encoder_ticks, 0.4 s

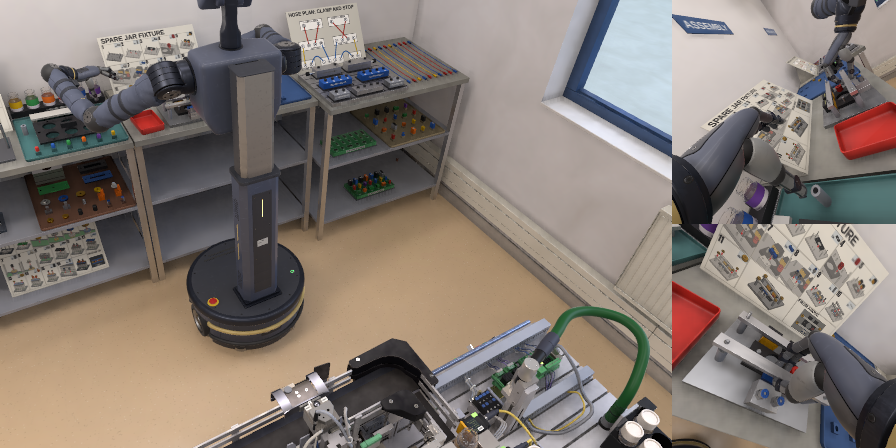R joints 82 15 -105 115 -142 89 -71, 458 21 80, 4 1 -100, 100 -4 4, 12, tips 15 32 124, 24 59 125, 6 59 125, -10 42 56, -22 42 51. L joints 39 40 -6 63 102 -91 -76, 582 328 142, 15 -48 -86, -25 83 -50, 96, tips 15 12 123, 21 -106 124, 4 -106 125, -13 -107 122, -28 -104 102. Torso joints 729. Base. Camera -1597 701 1247, 61 -45 -65, -53 -84 8
2982,2219,856,3353,432,3062,1244,12,15,32,124,24,59,125,6,59,125,-10,42,56,-22,42,51,2487,2498,1981,2767,3208,1008,1185,96,15,12,123,21,-106,124,4,-106,125,-13,-107,122,-28,-104,102,729,0,0,2048

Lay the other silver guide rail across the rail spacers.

2979,2218,852,3349,428,3059,1244,1,19,56,115,21,46,121,6,48,120,-10,42,56,-22,42,50,2488,2497,1980,2765,3208,1008,1184,96,15,12,123,21,-106,124,4,-106,125,-13,-107,122,-28,-104,102,729,0,0,2048
